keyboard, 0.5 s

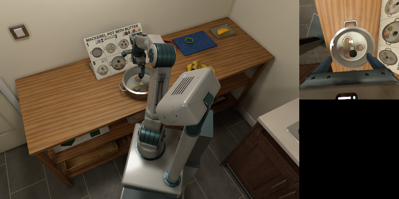R -36 992 955, 0 100 0, -45 0 89, 110. Base. Camera 1207, 3 81 58, 100 -3 0

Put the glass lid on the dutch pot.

> a55 r22 s87
